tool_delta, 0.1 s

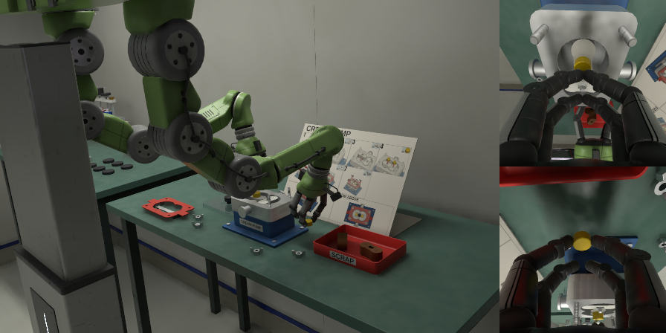R 119 547 1295, -24 94 25, -73 0 -69, 19, tips 19 -18 147, 18 17 147, -18 11 145, -18 -12 145. L -4 474 1382, 20 95 -22, 73 1 68, 0, tips 18 7 145, 18 -6 145, -18 -6 145, -18 7 145. Base. Camera 1465, -2 29 96, 100 7 0

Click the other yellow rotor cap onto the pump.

R473503464500500500485t500503499i499494498m500500500r500500500 L500498485500500500511t500509501i500491501m500491501r500509501 B500500500
